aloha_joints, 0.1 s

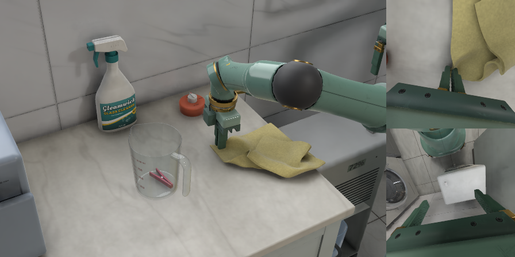R joints 137 13 -89 116 -95 102 -109, 377 6 935, 0 0 -100, 0 100 0, 110. L joints 17 120 -20 108 134 -71 111, 433 512 818, 0 0 -100, -99 10 0, 6. Torso joints 138. Camera -478 1116 1750, 67 -39 -63, -49 -87 1
[0.290, 2.086, -0.358, 1.893, 2.336, -1.245, 1.942, 0.05, 2.389, 0.218, -1.548, 2.029, -1.651, 1.785, -1.902, 1.00, 0.138]

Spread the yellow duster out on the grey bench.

[0.285, 2.096, -0.335, 1.858, 2.377, -1.281, 1.923, 0.07, 2.389, 0.219, -1.547, 2.029, -1.651, 1.785, -1.902, 1.00, 0.138]
